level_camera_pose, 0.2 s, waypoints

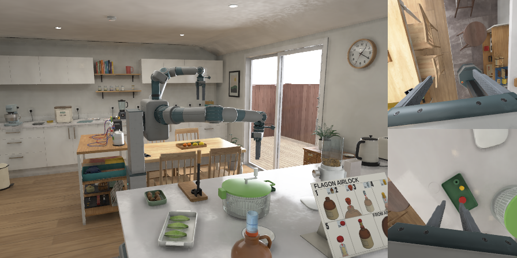R 409 469 1665, -1 100 0, -34 0 -94, 43. L 62 142 2507, 0 100 0, 35 0 -94, 128. Base. Camera 680, 0 17 99, 100 1 0
R602617666499600500466500406043 L515536877500600500535500406128 B500500500

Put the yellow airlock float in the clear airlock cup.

R605631659500600500475500403043
